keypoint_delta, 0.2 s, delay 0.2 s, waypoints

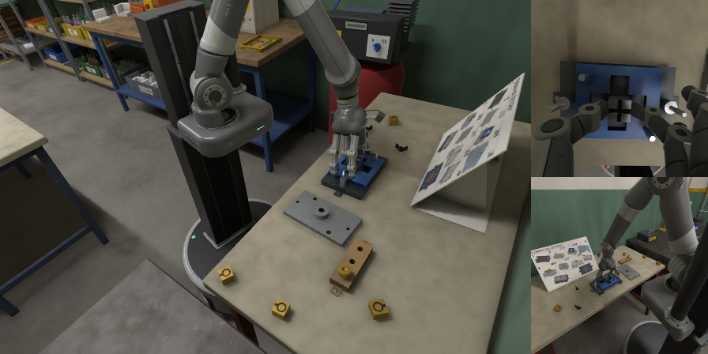R 227 650 802, 18 97 -17, -61 -3 -79, 26, tips 0 -26 176, 30 94 176, 0 23 178, -30 94 176. Base. Camera 725, -7 66 75, 99 10 0

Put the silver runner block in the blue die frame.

R502506500491500488509500512t500518493i500500500m500472488r500500500 B500500500
